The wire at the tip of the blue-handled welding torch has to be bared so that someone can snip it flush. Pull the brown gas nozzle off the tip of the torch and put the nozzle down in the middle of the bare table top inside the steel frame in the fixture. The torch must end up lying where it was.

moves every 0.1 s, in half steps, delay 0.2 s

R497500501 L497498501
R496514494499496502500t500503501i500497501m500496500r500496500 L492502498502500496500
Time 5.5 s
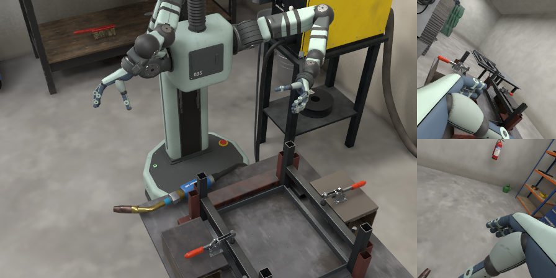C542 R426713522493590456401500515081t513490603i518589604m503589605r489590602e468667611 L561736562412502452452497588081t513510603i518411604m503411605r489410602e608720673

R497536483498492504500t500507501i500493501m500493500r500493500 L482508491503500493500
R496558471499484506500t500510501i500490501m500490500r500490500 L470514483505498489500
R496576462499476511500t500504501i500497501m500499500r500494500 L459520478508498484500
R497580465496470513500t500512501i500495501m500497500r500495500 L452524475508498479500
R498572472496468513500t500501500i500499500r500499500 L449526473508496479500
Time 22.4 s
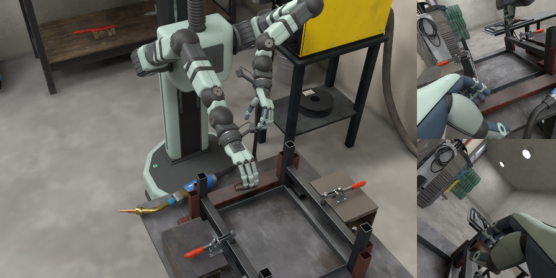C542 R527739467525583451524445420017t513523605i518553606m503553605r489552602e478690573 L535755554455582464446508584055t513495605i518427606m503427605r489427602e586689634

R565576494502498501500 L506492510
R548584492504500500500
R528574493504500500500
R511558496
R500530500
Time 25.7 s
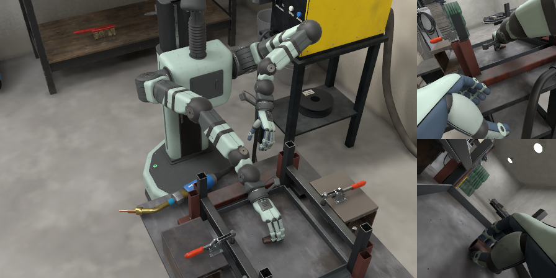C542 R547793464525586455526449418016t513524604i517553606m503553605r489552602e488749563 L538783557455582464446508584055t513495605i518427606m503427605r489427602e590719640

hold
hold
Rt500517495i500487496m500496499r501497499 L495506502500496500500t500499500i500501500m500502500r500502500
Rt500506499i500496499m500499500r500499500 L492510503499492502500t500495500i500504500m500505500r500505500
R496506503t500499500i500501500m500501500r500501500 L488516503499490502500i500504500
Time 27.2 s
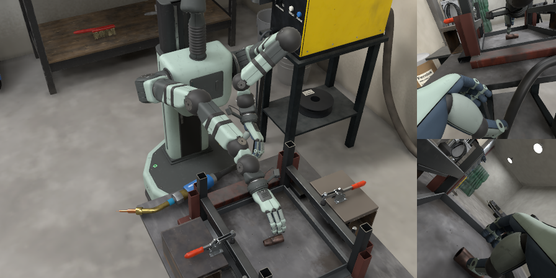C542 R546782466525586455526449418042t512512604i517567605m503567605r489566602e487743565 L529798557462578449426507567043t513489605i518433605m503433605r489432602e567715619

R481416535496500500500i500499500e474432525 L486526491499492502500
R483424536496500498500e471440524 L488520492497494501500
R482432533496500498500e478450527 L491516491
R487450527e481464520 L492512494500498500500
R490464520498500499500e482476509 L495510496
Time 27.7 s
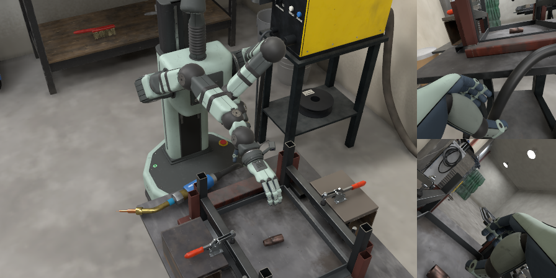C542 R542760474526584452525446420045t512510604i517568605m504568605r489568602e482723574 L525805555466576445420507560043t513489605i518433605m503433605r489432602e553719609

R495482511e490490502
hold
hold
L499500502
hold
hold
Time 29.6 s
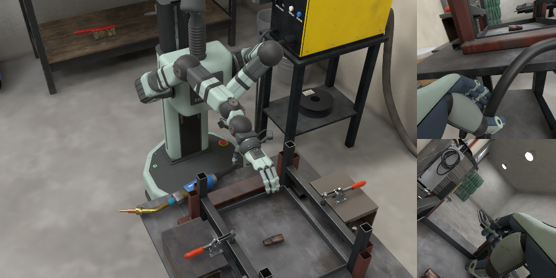C542 R540754478527583451525445421045t512510604i517567605m504568605r489568602e479717578 L524808554466576445420507559029t513482605i518441605m504440605r489439602e550721606

L497484507507494495500t500495500i500505500m500505500r500505500
L496470513514492489500t499495500i500505500m500505500r500505500
L497460516520492485500t499495500i500506500m500506500r500505500e471454537
R499498502 L498456514524492483500t500493500i500507500m500506500r500505500
L501452512523494480500t500497499i500509499m500507499r500505500
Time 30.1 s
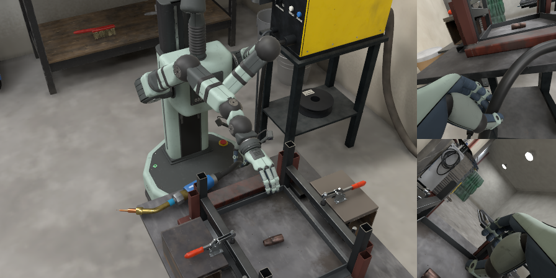C542 R540754477527583451525445421045t512510604i517567605m504568605r489568602e479717578 L524804556473582450418507556019t513478605i518445606m504448606r489447602e548718609

L508454506523498480500i500505499m500508499r500505500
L516456499522506482500m500508498r500505500
L523458493519512483500m500508499r500505500
L528466489512520484500i500504499m500505499r500506500
L529472485507526486500t501479495i499511496m501507496r500505500
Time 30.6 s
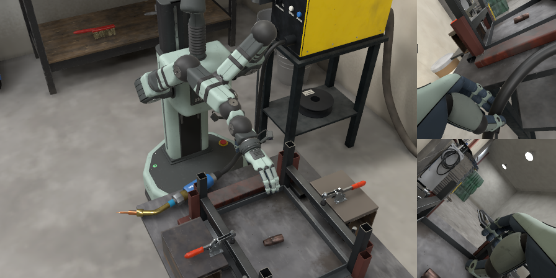C542 R540754477527583451525445421045t512510604i517567605m504568605r489568602e479717578 L527793557489594469419510558018t513482606i518450606m503453607r489455602e545708618

L528480483502528492500t502465488i499517493m501510494r500504500
L524488483495528496500t504457481i499522489m501513492
L518502486488528501500
L511514492484524506500t504458481i498523489m501514492
L501528503479516512500t504458481m501515492
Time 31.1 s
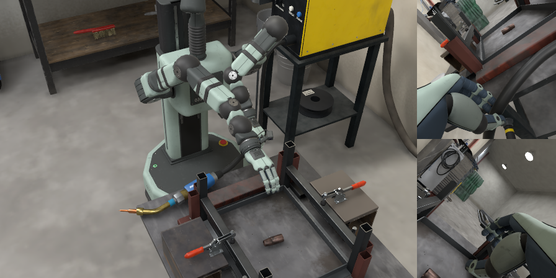C542 R540754477527583451525445421045t512510604i517567605m504568605r489568602e479717578 L534788553491596473437515576016t513481606i518452606m503454607r489460603e555706623

L492536512475508515500i499524489
L486534515478500514500
L483528516483498512500t503457480i498525488m499517491
L489516510489500508500
L496504505496500503500i498525488
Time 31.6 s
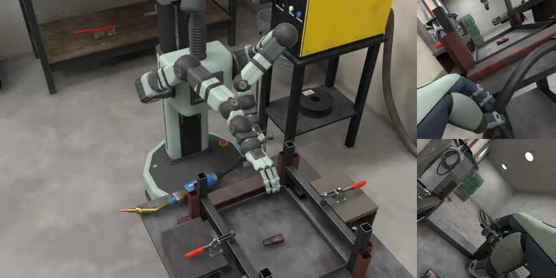C542 R541754477527583451525445421045t512510604i517567605m504568605r489568602e479717578 L533796553478587456441524577016t514481606i517451606m505453608r489461603e564712621

L499500502t504456480i498526488m503516492
hold
Li497526488
Lt504454479i497527487m503516491
hold
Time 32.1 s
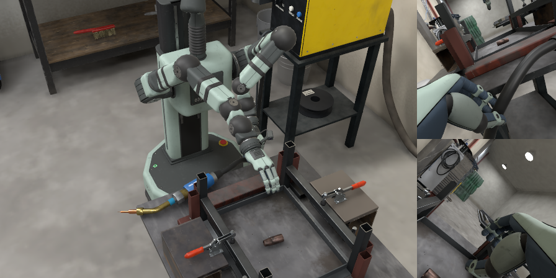C542 R540754477527583451525445421045t512510604i517567605m504568605r489568602e479717578 L532798554476585454440524576014t514482606i518452607m502456607r489461602e562713618

Lm503516491
Lt503453478
hold
hold
hold
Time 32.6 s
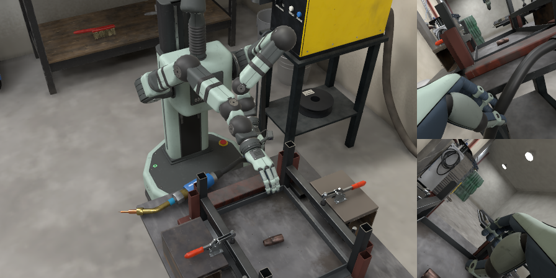C542 R540754477527583451525445421045t512510604i517567605m504568605r489568602e479717578 L532798554476585454440524576014t514482606i519454607m502457608r489461602e562713618

hold
hold
hold
hold
hold
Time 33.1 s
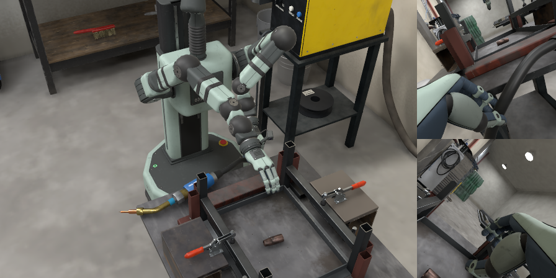C542 R540754477527583451525445421045t512510604i517567605m504568605r489568602e479717578 L532798554476585454440524576014t514482606i518454607m502457608r489461602e562713618

hold
hold
hold
hold
hold
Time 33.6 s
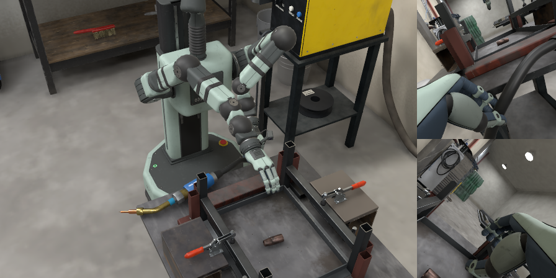C542 R540754477527583451525445421045t512510604i517567605m504568605r489568602e479717578 L532798554476585454440524576014t514482606i518454607m502457608r489461602e562713618

hold
hold
hold
hold
hold
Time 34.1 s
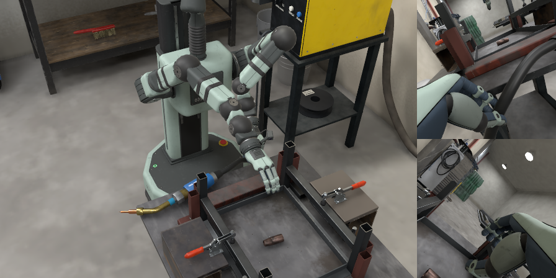C542 R540754477527583451525445421045t512510604i517567605m504568605r489568602e479717578 L532798554476585454440524576014t514482606i518454607m502457608r489461602e562713618

hold
hold
hold
L496500505t503454480i497525488m503514491
L495502506t501467489i498512495m501503496r499492501e503506495
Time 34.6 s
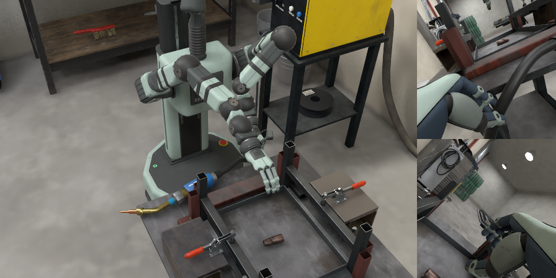C542 R540754477527583451525445421045t512510604i517567605m504568605r489568602e479717578 L532798554476585454440524576014t514482606i518454607m502457608r489461602e562713618

L494502508t499491497i500490500m500486498r499477502
L496500509t498507499i500481499m500477498r499476501
L498488513t498511498i500482498m501478499r500481499
L507474517t499511499i500487498m502487499r502491498
L522456519501502503500t500504499i500495499r501495498
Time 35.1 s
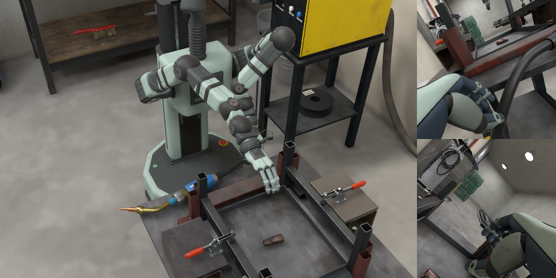C542 R540754477527583451525445421045t512510604i517567605m504568605r489568602e479717578 L531798556476585454440524576029t513482605i518440606m502440606r488439604e561714618

L533442518503504504500i500499500m501499500r501497499
L548436512502506505500
L557434505501508507500
L565434498503510508500
L568438493505510509500
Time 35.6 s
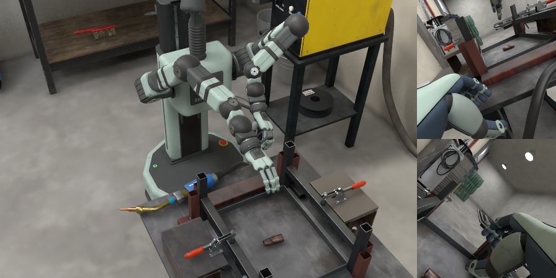C542 R540754477527583451525445421045t512510604i517567605m504568605r489568602e479717578 L540784559472585456442522579044t513489604i518432605m504432605r490432602e576711634

L566444487503510508500
L560450487501510507500
L548464488502508505500e527532526
L533476492503506504500
L515486496
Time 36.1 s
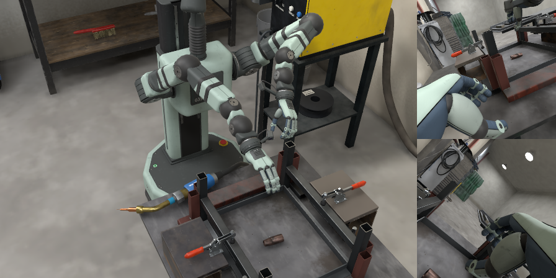C542 R541754478527583451525445421045t512510604i517567605m504568605r489568602e479717578 L558769557461583461448516584044t513489604i518432605m504432605r490432602e594721656

L503492499
hold
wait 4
L496498500
hold
hold
